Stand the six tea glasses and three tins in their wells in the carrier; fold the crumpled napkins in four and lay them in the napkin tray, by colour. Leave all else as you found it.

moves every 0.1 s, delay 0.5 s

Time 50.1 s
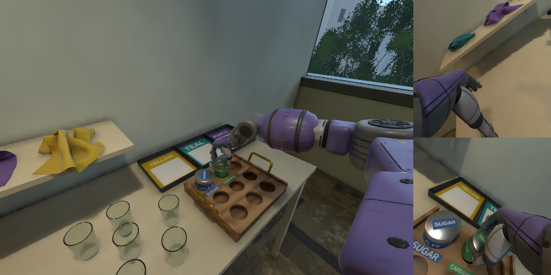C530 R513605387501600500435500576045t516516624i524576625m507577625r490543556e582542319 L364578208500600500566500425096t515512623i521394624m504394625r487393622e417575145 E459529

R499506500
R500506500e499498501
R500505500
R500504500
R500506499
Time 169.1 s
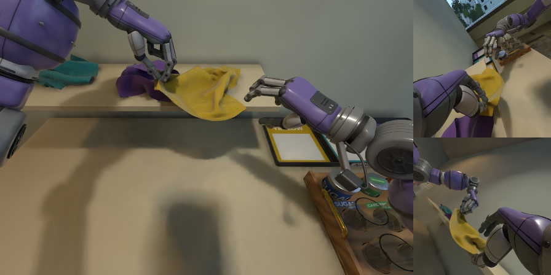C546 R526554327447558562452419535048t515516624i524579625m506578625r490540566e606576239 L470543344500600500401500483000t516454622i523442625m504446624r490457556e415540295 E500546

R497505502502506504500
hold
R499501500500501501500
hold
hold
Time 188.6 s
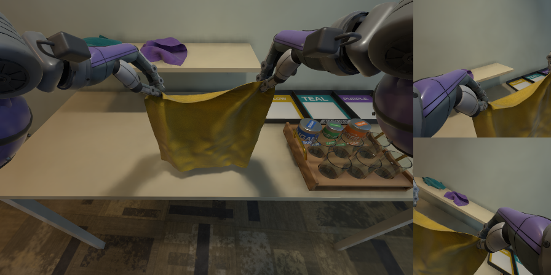C546 R526543331478592532491466593000t515544624i524551626m506549625r490543556e594558279 L471547331545586524495530405000t517453622i524442625m507446624r490457556e396562271 E500546

R500516518500500500500 L500518516500500501500
R500516518499500500500 L500517518
R500515518 L500516519499499500500
R500514518 L500515519
R501514518 L500515519
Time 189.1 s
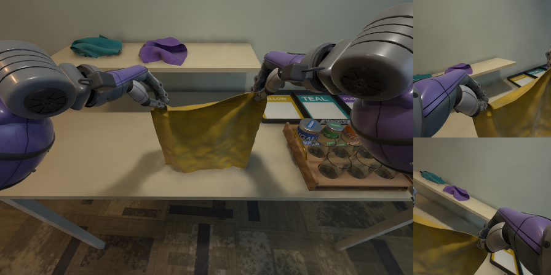C546 R527552337478592531491467594000t515544624i524551626m506550625r490543556e595562276 L471558336544587523494529404000t517453622i524442625m507446624r490457556e396567268 E500546

R501515519 L500515519500500501500
R500515519 L500515519
R500515519499501500500 L501515519
R500516518 L500516519500500501500
R500515518 L500516519
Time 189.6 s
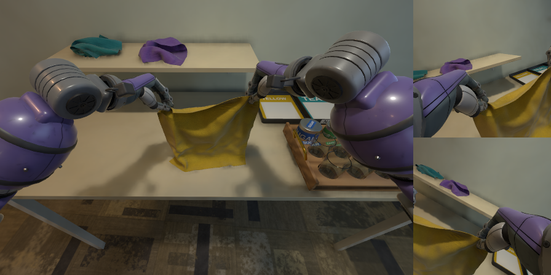C546 R527561348478593530491468594000t515544624i524551626m506550625r490543556e592567275 L471567347543587522495527404000t517453622i524442625m507446624r490457556e400571269 E500546

R500515518 L500516519
R500515518500500500500 L500516518499499500500
R500515517 L500516518
R500515517 L500516519
R500516517500500500500 L500516519500500501500
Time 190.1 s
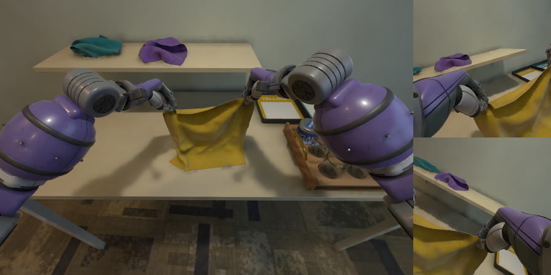C546 R527569357478593529491469595000t515544624i524551626m506550625r490543556e589569276 L471575357542588522494527404000t517453622i524442625m507446624r490457556e404572271 E500546

R500516517 L501516518
R501515518 L501516518
R501514517499500500500 L500516518
R501513515 L500514516500499501500
R500512513 L501512514
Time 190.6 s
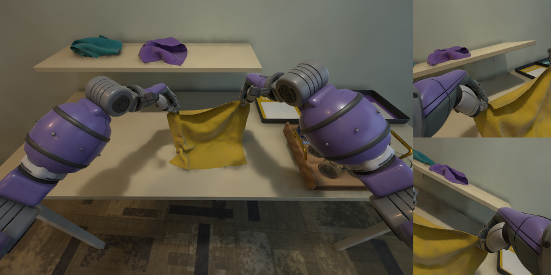C546 R527578368478593528491470595000t515544624i524551626m506550625r490543556e584571278 L471585368541589521494525403000t517453622i524442625m507446624r490457556e410574275 E500546

R500509510 L500508511
R500506507 L500507507500500500500
R500503504 L500504504
R500501501
hold
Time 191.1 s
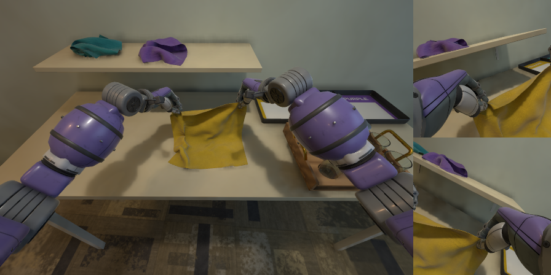C546 R527585376478594527491471595000t515544624i524551626m506550625r490543556e581571280 L471593376540589521495525403000t517453622i524442625m507446624r490457556e415574278 E500546

hold
hold
R500500495501500500500e506500497 L500500496500502502500
R501500489502501500500 L500500491500503503500
R501501484503501500500 L499499487500505503500
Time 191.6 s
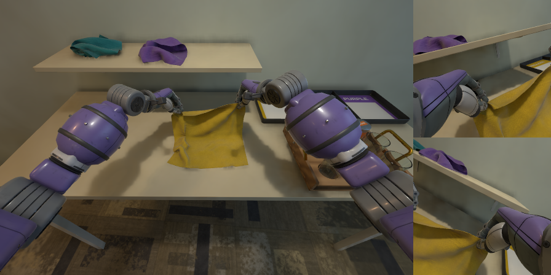C546 R527588379478594527491470595000t515544624i524551626m506550625r490543556e579571282 L471595379540589521495525403000t517453622i524442625m507446624r490457556e417574280 E500546

R501501481503500499500 L499500484500506504500e487496494
R500504480503500499500 L500502482501507505500
R500506480504501499500 L500503481501508505500
R500508480504501499500 L500505482500508505500
R501508480504500499500 L500505483500507505500
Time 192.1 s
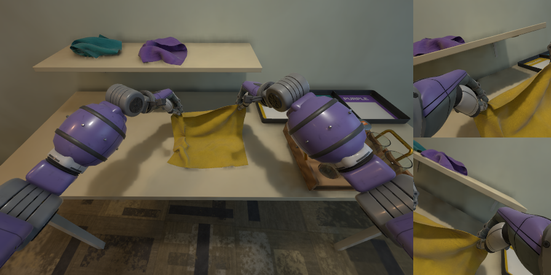C546 R527587375478593529492468595000t515544624i524551626m506549625r490543556e581572280 L471595377538590520491525404000t517453622i524442625m507446624r490457556e416574279 E500546

R500510481503500500500 L501507482500507505500
R500511482503500500500 L501508482501508505500
R500512483504501499500 L500509483501508505500
R500513483504501499500 L500510484500507505500
R500514484504500499500 L501511484500507505500
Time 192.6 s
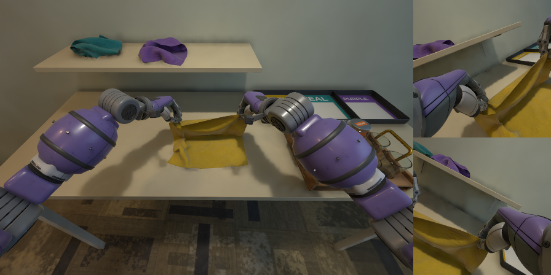C546 R528590365480591536492462592000t515544624i524551626m506549625r490543556e586577271 L471597367532593516476525406000t517453622i524442625m507446624r490457556e410573275 E500546

R500514485504500499500 L501511485501507505500
R500516485504501499500 L500512485501508506500
R500517486504501499500 L500513486500508505500
R500518487504500499500e501508482 L500514487500507505500
R500519488503500499500e500507482 L501514487500507505500
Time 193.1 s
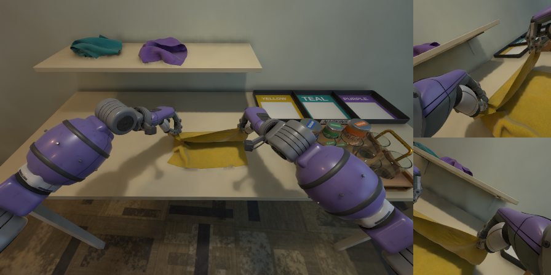C546 R528596355482589543492455589000t515544624i524551626m506549625r490543556e589583261 L471602357525596513461523411000t517453622i524442625m507446624r490457556e405573271 E500546

R500518489503501499500e497508482 L501513488500507505500
R501517490504501500500 L500513489501506505500
R501515492503500500500 L500512492501505504500
R500513494502500499500 L500510493500505503500
R500510496502501499500 L500508495500504502500
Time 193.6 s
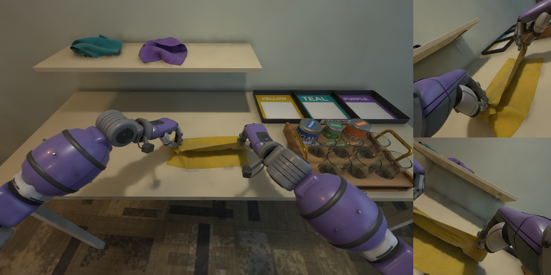C546 R528606347484585550492449585000t515544624i524551626m506549625r490543556e589589248 L471609349516598512446519418000t517453622i524442625m507446624r490457556e401574267 E500546

R500508497 L499506496500502502500
R500505498501500500500 L499503498500501501500
hold
R500500500
hold
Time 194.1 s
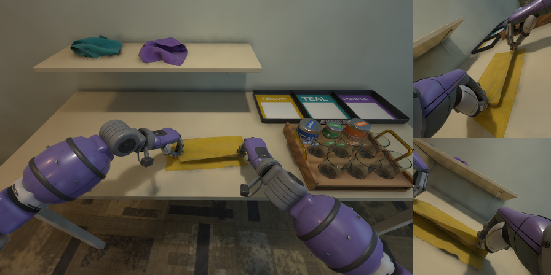C546 R528613344485583554492445583000t515544624i524551626m506549625r490543556e587593241 L471615345511599511437516424000t517453622i524442625m507446624r490457556e401574266 E500546

hold
hold
hold
hold
hold
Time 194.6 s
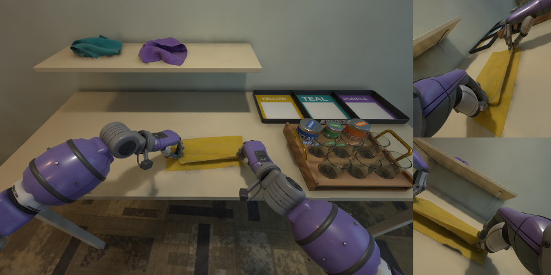C546 R528615343485582555492444582000t515544624i524551626m506549625r490543556e586594239 L471616344510599511436515425000t517453622i524442625m507446624r490457556e400574265 E500546

hold
R500500498 L500500497
R500500497 L499499495
R501500497 L498499494
R501500497 L498500493
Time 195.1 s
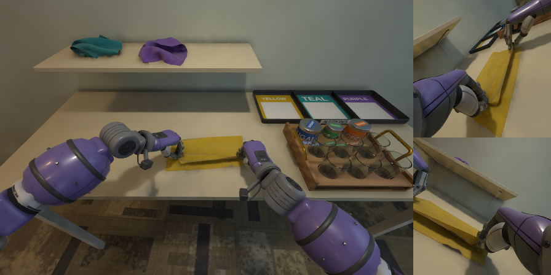C546 R528615343485582555492444582000t515544624i524551626m506549625r490543556e586594239 L471616344510599511436515425000t517453622i524442625m507446624r490457556e400574265 E500546

R500500496 L498500493
R500500497 L498499495
R501500498 L499500497
hold
R500500500
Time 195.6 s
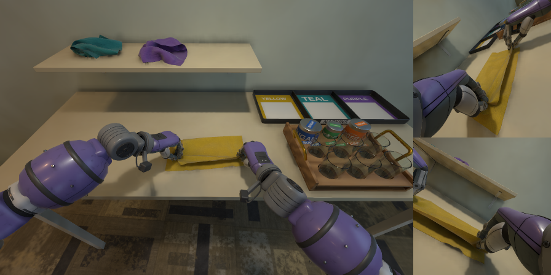C546 R528615342485582555492444582000t515544624i524551626m506549625r490543556e587594238 L470616341510599511436515425000t517453622i524442625m507446624r490457556e399574263 E500546

hold
Lm498512494
Rt503525488i495486494m499489493r500499501 Lt501483491i498512495m498509495r500500501
Rt501508496i498498498m500500498r500498505 Lt500499498i499502498m499499499r500501505
Rt500492500i500507500m500510500r500497509 Lt499515502i500494500m501490501
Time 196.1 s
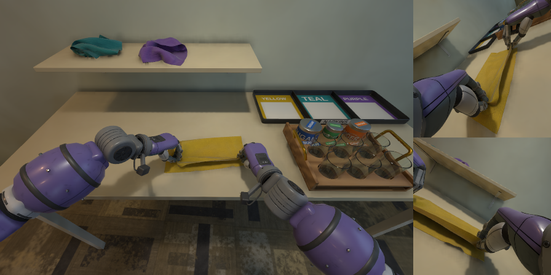C546 R528615341485582555492444582000t515544624i524551626m506549625r490543556e587594237 L470616340510599511436515425000t517453622i524442625m507446624r490457556e398574262 E500546

Rt498489500i501507499m499513501r500499507 Lt499519503i500491501m501488502r500503507
Rt498487500i500510499m499513501r500499505 Lt499519503m501490502r500502506
Rt499493500i500507500m500505500 Lt499509501i500496500
Rt500498500i500503500 Lt500502500m500499500
Rm500499500r500500501
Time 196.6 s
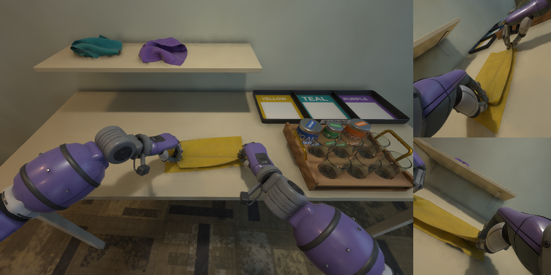C546 R528615341485582555492444582000t516542624i523554626m507552624r490541561e587594237 L470616340510599511436515425000t516456622i524441625m506443624r490458560e398574262 E500546

hold
hold
R501496494498497499500t500499500i500501500m500501500 L499494500
R502491488496494497500t500497500i500503500m500503500 L498488499
R503486486495491496500 L498483499
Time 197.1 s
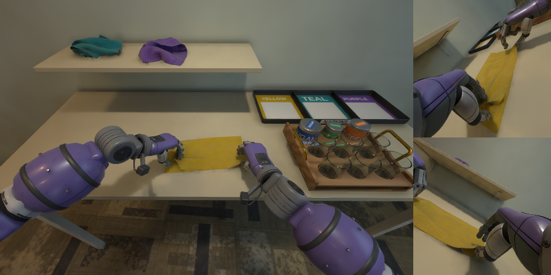C546 R528615341485582555492444582017t515531624i523563625m507563625r490540566e587594237 L470616340510599511436515425025t515473624i524433625m506433626r490460566e398574262 E500546

R504481487493488495500t500497500i500503500m500502500 L496479500
R506477491492487495500t500497500i500503500m500503500 L492477501
R509474497491487494500 L490476502
R511471501491487494500t500497500i500503500m500504500 L488476503
R512470504491487494500 L487477503
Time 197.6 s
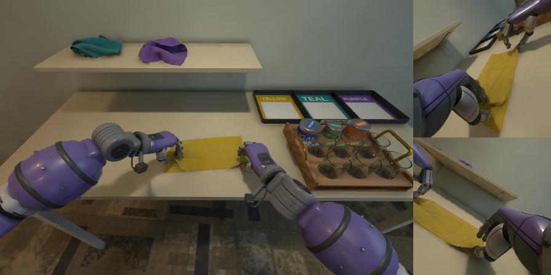C546 R529613337484585551486447584020t515529624i523564625m506565625r490540566e591591238 L469613340510599511436515425024t515473624i524433625m506433626r490460566e397573263 E500546

R511473508491487495500t500496500i500504500m500503500 L486478503
R511476512492487495500 L488481503
R511479515493488496500t500496500i500503500m500503500 L490483504
R509483515494490496500i500502500 L491486503
R507488512495492497500t500497500i500502500m500503500 L493488502
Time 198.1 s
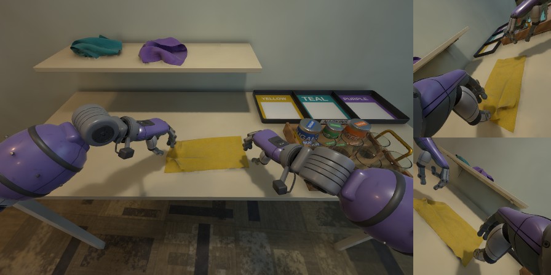C546 R534598334484593532458464584029t515525624i523569625m506570625r490540566e609567250 L463599341510599511436515425024t515473624i524433625m506433626r490460566e393566264 E500546

R505491508496494498500 L494491502
R503495504m500501500 L497495501
hold
hold
hold
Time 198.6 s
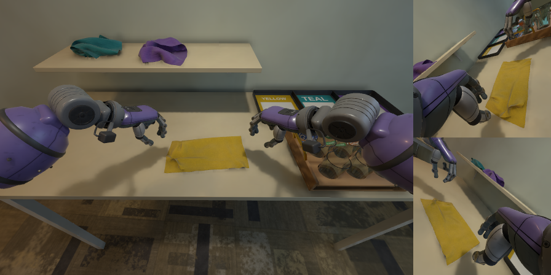C546 R539588340487598517440478577038t514520624i523573625m506574625r490540566e611555260 L458590342510599511436515425024t515473624i524433625m506433626r490460566e390561264 E500546

R499502502500496499500 L503503500500501501500
R498505503500492499500 L506507499499502501500
R497507505499489499500 L509511499499502501500
R496508507499487499500 L512514498499503502500
R496509507499485498500e491501513 L514515498498504502500
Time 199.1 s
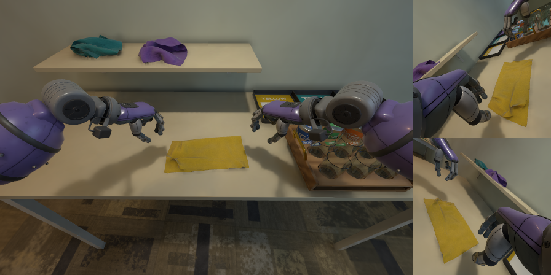C546 R540587341487598515438480576040t514519624i523574625m506575625r490540566e610555261 L457589342510599511436515425024t515473624i524433625m506433626r490460566e390561264 E500546

R496510507499484498500e490501514 L514516498498504502500
R496510507499484498500 L514517498498504502500
R495510507499484498500 L514517498498504502500t500501500m500499500e509505508
R495509507500484498500 L515517498498505502500
R495510507500484498500 L514517498498505502500
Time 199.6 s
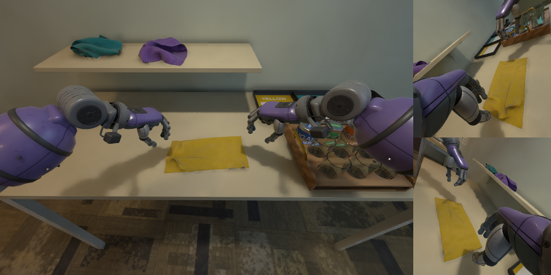C546 R538590344487598512424482563040t514519624i523574625m506575625r490540566e608556265 L462594342508599509432512427024t515473624i524433625m506433626r490460566e392563266 E500546

R496510507499484498500 L510518498
R496509507499484498500 L506519499499501500500
R495509507499484498500 L503518499
R495509507499485498500 L501515500
R496508505500487499500 L501513499
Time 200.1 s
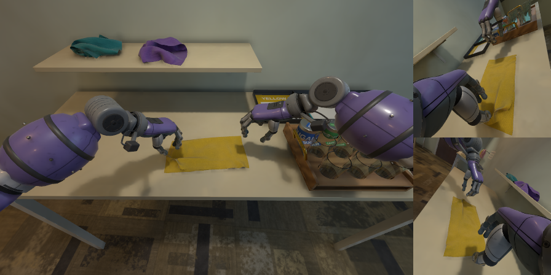C546 R536596348488599506407487534040t514519624i523574625m506575625r490540566e599558275 L470604340504600504425506434026t515473624i524433625m506432626r490460566e399567270 E500546

R497507504500489499500 L500511500
R498506504499491498500 L500508501
R497504503500493499500 L500507500
R498502501500496499500
hold
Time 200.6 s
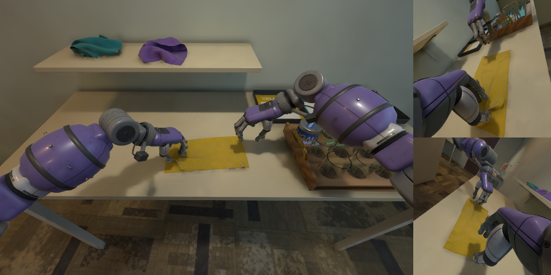C546 R533600351489599501401489509040t514519624i523574625m506575625r490540566e590558283 L472612340504600503425505434026t515473624i524433625m506432626r490460566e401570270 E500546

hold
hold
hold
L500501500
L500502500
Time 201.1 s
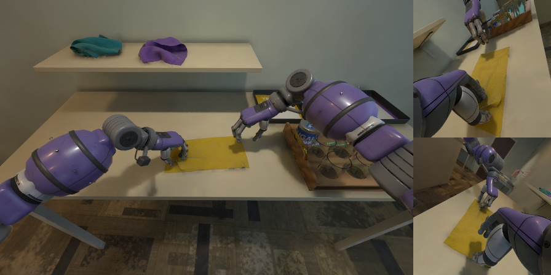C546 R532603352491600500400491496040t514519624i523574625m506575625r490540566e583558288 L472616340504600503425505434026t515473624i524433625m506432626r490460566e401572269 E500546

L500502500
L500502500
L500502500
L500502500
L500502500
